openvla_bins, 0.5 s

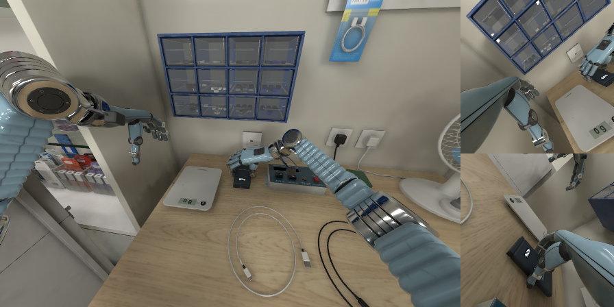R 58 86 647, 1 70 71, -99 -10 11, 66, tips 16 50 128, 25 132 127, 6 132 128, -11 128 122, -27 130 106. L -230 -20 446, 0 85 53, -15 52 -84, 108, tips 16 -23 126, 25 -155 127, 6 -155 127, -11 -156 122, -28 -156 103. Camera 433, 0 -85 -53

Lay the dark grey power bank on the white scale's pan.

126 122 120 128 128 128 119 128 128 128 128 128 128 128 128 128 128 127 128 128 128 128 128 128 128 128 128 128 255 128 128 128 128 128 128 128 128 128 128 128 128 128 128 128
